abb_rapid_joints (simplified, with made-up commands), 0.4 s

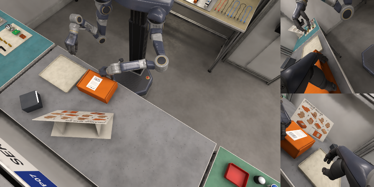R joints 37 19 -6 128 34 -99 -20, 436 -287 176, 27 5 -96, 95 16 28, 18, tips 15 30 124, 23 63 125, 6 63 125, -10 40 66, -22 39 60. L joints 28 81 -98 84 110 -54 -50, 457 -1 77, 0 0 -100, 10 100 0, 82, tips 15 0 126, 23 -97 126, 7 -97 126, -10 -41 59, -21 -40 53. Torso joints 601. Base. Camera 981 475 1183, -41 -14 -90, -43 90 5
T_ROB_R: MoveAbsJ [37.4,19.4,-6.1,127.9,33.8,-99.3,-20.0], v10, fine, tool0;
T_ROB_R: g_MoveTo 17.9;
T_ROB_R: Set_thumb [14.7,30.2,124.2];
T_ROB_R: Set_index [23.4,62.9,124.9];
T_ROB_R: Set_middle [6.2,63.4,125.1];
T_ROB_R: Set_ring [-10.2,39.8,65.8];
T_ROB_R: Set_little [-21.7,38.7,59.8];
T_ROB_L: MoveAbsJ [28.4,81.1,-97.7,83.6,109.6,-54.4,-50.2], v10, fine, tool0;
T_ROB_L: g_MoveTo 82.0;
T_ROB_L: Set_thumb [15.3,0.3,125.7];
T_ROB_L: Set_index [23.3,-96.8,126.0];
T_ROB_L: Set_middle [6.7,-96.6,125.7];
T_ROB_L: Set_ring [-9.7,-40.8,59.1];
T_ROB_L: Set_little [-21.2,-40.3,53.3];
Set_torso [600.8];
Set_base [0.0,0.0,0.0];

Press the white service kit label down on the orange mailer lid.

T_ROB_R: MoveAbsJ [37.4,19.2,-6.2,127.7,33.7,-99.1,-20.1], v10, fine, tool0;
T_ROB_R: g_MoveTo 18.1;
T_ROB_R: Set_thumb [14.3,30.4,123.9];
T_ROB_R: Set_index [23.3,62.1,125.7];
T_ROB_R: Set_middle [6.3,62.7,125.1];
T_ROB_R: Set_ring [-10.3,40.0,65.4];
T_ROB_R: Set_little [-21.4,38.6,59.9];
T_ROB_L: MoveAbsJ [25.9,87.6,-92.0,78.0,115.9,-61.8,-51.0], v200, fine, tool0;
T_ROB_L: g_MoveTo 89.6;
T_ROB_L: Set_thumb [14.7,5.4,123.9];
T_ROB_L: Set_index [23.2,-99.0,125.2];
T_ROB_L: Set_middle [6.7,-99.6,125.7];
T_ROB_L: Set_ring [-9.7,-40.5,65.9];
T_ROB_L: Set_little [-21.2,-39.1,60.0];
